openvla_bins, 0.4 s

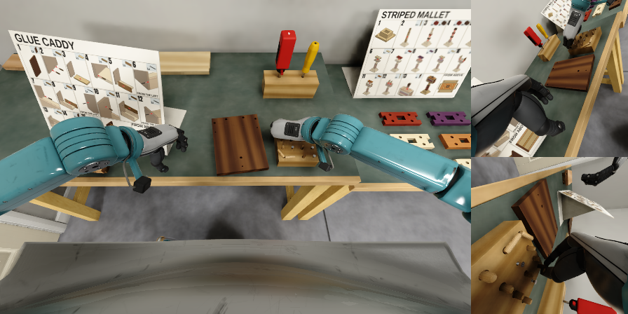R 144 -87 643, 11 -20 97, -99 -15 8, 0, tips 15 39 124, 16 58 125, 7 44 67. L -157 1 515, 0 47 89, -50 77 -40, 52, tips 15 -14 124, 21 -80 125, 4 -81 125. Base. Head 0 62. Camera 1384, 0 -47 -88

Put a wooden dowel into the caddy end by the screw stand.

128 126 124 128 128 128 0 128 128 128 128 128 128 128 128 129 128 128 128 128 128 128 139 128 128 128 128 128 128 128 128 128 128 128 128 128 128
